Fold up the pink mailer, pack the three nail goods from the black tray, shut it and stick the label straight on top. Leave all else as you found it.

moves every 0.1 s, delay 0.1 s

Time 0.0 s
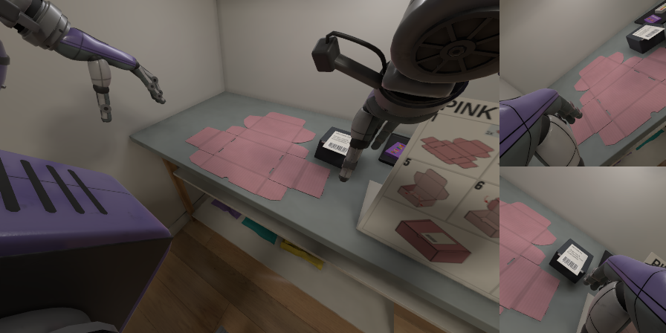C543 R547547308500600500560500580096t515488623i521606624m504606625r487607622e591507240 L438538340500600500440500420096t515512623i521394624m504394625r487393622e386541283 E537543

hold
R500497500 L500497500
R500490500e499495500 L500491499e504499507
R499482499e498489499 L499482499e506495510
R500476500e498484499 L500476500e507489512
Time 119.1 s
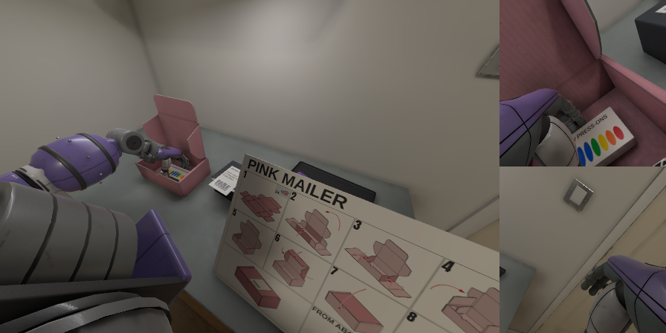C541 R611533261512599512569483570080t515499624i521594625m504595625r488595622e603534178 L431610372500600500450500414069t515496624i521409626m504414625r487413622e392555283 E549540

Lm500497500r500499500
Li500503500
hold
hold
L499478497e498496497
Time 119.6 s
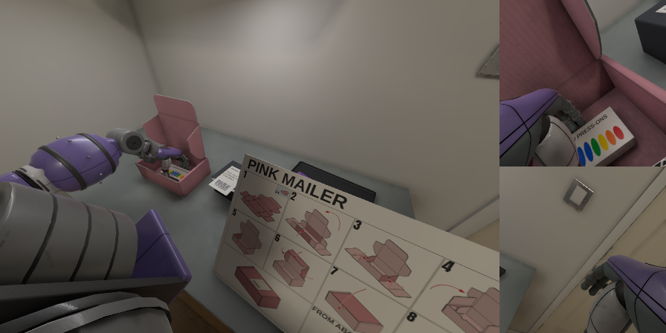C541 R611533261512599512569483570080t515499624i521594625m504595625r488595622e603534178 L431610372500600500450500414067t515494625i521413625m504412625r487412622e392555283 E549540

L497456494t500502500i500498500m500497501r500498500e495490493
L496450487497500501500m500499500e494486493
L496458481494500503500e495487495
L497469472490500506500m500501500
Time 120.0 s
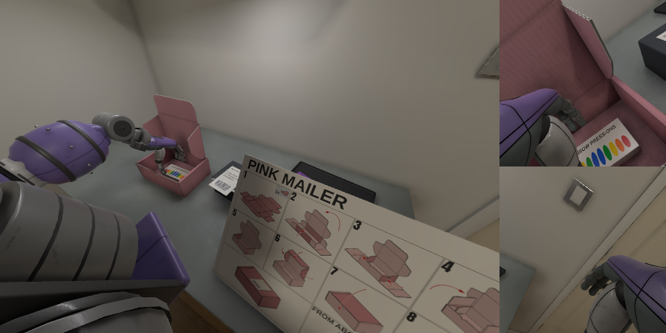C540 R611534261512599512569483570080t515499624i521594625m504595625r488595622e604535178 L430594368499600498450498414070t515495625i521411625m504410625r487411622e390551280 E549540

L500479465487500507500
L514487464488500506500
L528493468492500504500e499492501
L540497472495500503500e501495507
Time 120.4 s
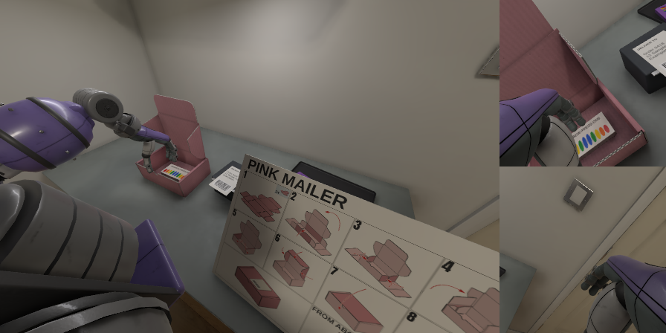C540 R611533261512599512569483570080t515499624i521594625m504595625r488595622e604534178 L432586353490598483451480415070t515496625i521411625m504410626r487410622e388545279 E549540

L546499476496500502500e503495515
L550500483e506493525
L549500493e510495532
L549500505501500499500e515494540
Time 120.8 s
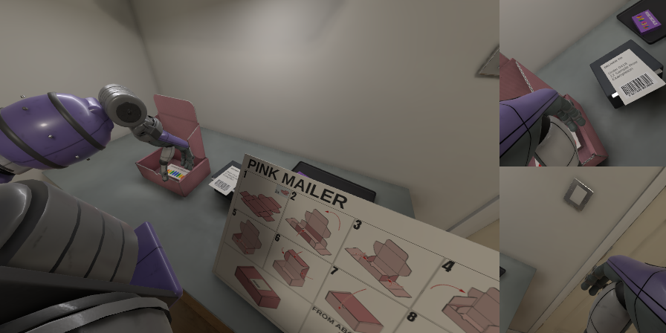C541 R611533261512599512569483570080t515499624i521594625m504595625r488595622e603534178 L452585344487597479452475416070t515496625i521411625m504411626r487410622e390542288 E549540

L548499516502500498500e519491544
L544500525503500497500e522490543
L541499533505501496500e523490539
L537500536506501496500e525492535
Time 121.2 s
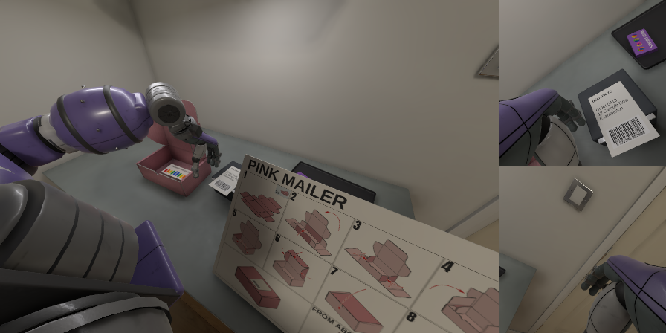C541 R611534261512599512569483570080t515499624i521594625m504595625r488595622e603534178 L472585352490598482451479415070t515496625i521411625m504411626r487410622e400538306 E549540

L536500539507500496500
L535501536507498497500
L535501530506495497500
L534500519505491497500
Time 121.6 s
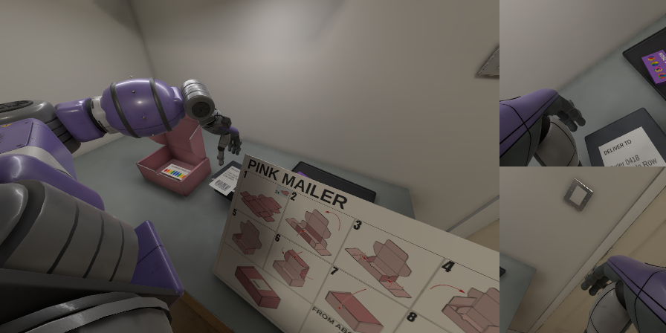C541 R611533261512599512569483570080t515499624i521594625m504595625r488595622e603534178 L489585369495599491452490413070t515496625i521411625m504411626r487410622e411534319 E549540

L535500510505488498500
L534500501504484499500
L533500496503482500500
L533500494503482500500
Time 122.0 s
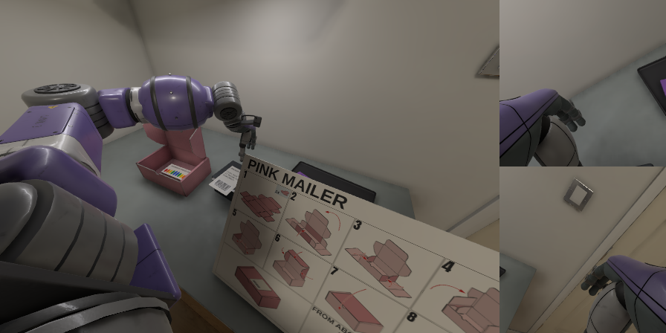C541 R611533261512599512569483570080t515499624i521594625m504595625r488595622e604534178 L502585371498600495470495405070t515496625i521411625m504411626r487410622e425531329 E549540

L534501494502481499500e541490520
L534500493502481499500e544489518
L534500493502482500500
L534502493502481500500
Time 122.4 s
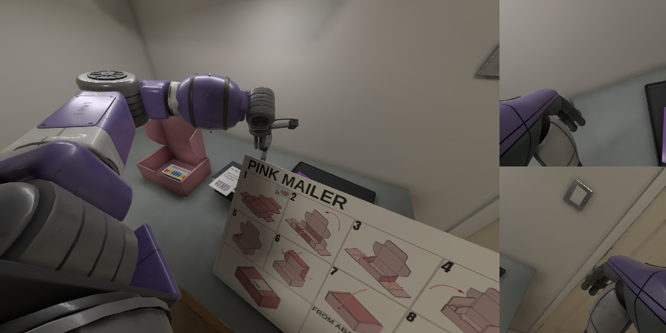C541 R611534261512599512569483570080t515499624i521594625m504595625r488595622e604535178 L517586368500600498497498400070t515496625i521411625m504411626r487410622e444527336 E549540

L533502493502481500500
L533503493501481500500
L532505493500482500500
L532506492500481500500
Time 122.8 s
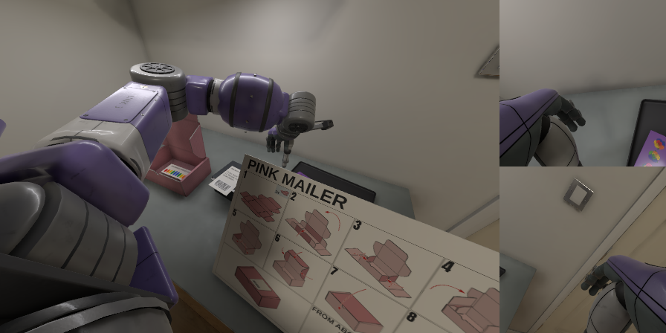C541 R611533261512599512569483570080t515499624i521594625m504595625r488595622e604534178 L531587365500600500525500403070t515496625i521411625m504411626r487410622e465527339 E549540

L531507492501481500500e550500495
Re500500501 L530507493501482500500e547501492
L529506493500483500500
L518505495500489500500
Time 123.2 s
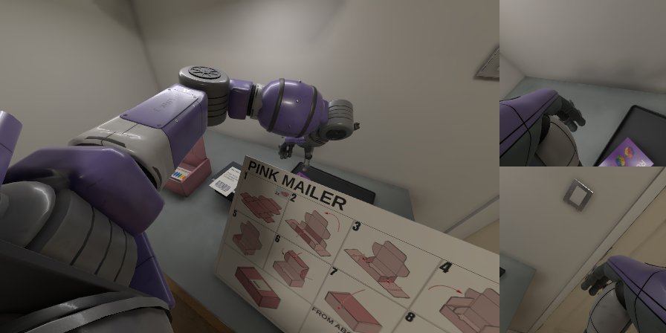C541 R611534261512599512569483570080t515499624i521594625m504595625r488595622e603535178 L546590361500600500553500415070t515496625i521411625m504411626r487410622e485528336 E549540

hold
hold
hold
hold
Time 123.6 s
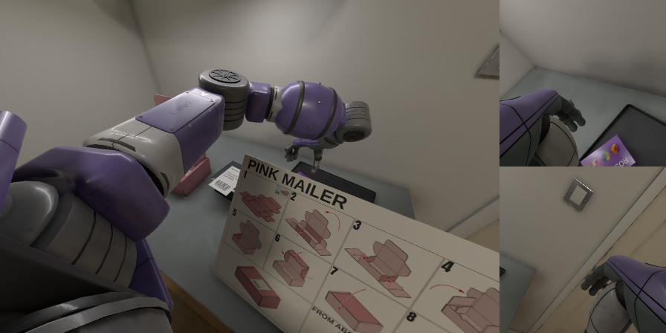C541 R611534261512599512569483570080t515499624i521594625m504595625r488595622e604535178 L547590361500600500556500417070t515496625i521411625m504411626r487410622e488529335 E549540

hold
L500499501
hold
L501500501
hold
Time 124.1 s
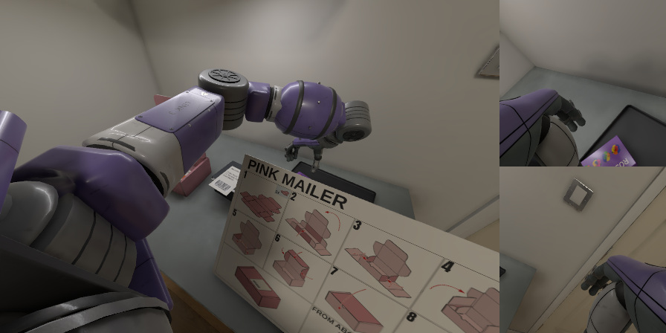C541 R611534261512599512569483570080t515499624i521594625m504595625r488595622e604535178 L547590361500600500556500417070t515496625i521411625m504411626r487410622e488528335 E549540

L500500500
hold
L500509500t500498500i500502500m500501500r500501500
L502526502500499500500t500493500i500505500m500502499
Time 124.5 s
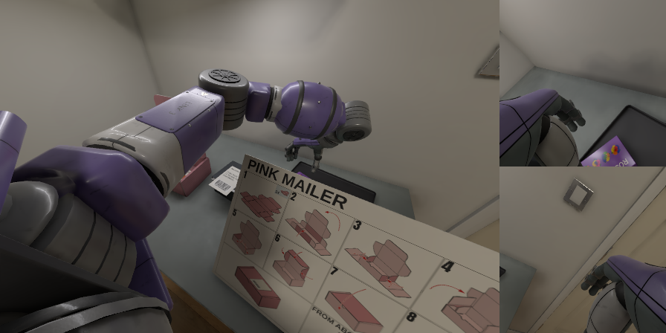C540 R611534261512599512569483570080t515499624i521594625m504595625r488595622e604535179 L548593361500600500556500417069t515495625i521412625m504411626r487411622e488529335 E549540

L503537502500498500500t500499500i500502500m500501500
L503536502500498500500i500499500
L502530501
L500524501
